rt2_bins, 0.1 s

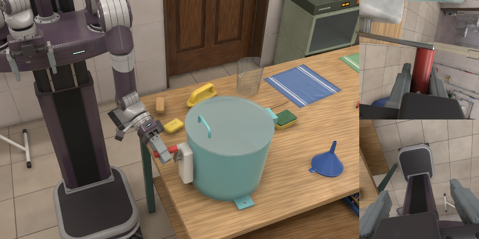R 283 -74 1246, 0 0 -100, 0 -100 0, 94. L 556 231 1019, 80 27 -54, 56 0 83, 27. Camera 1348 -15 1896, -71 26 -66, 36 93 -1

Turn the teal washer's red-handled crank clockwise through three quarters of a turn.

0 128 128 128 128 128 128 0 138 128 121 128 128 128 189
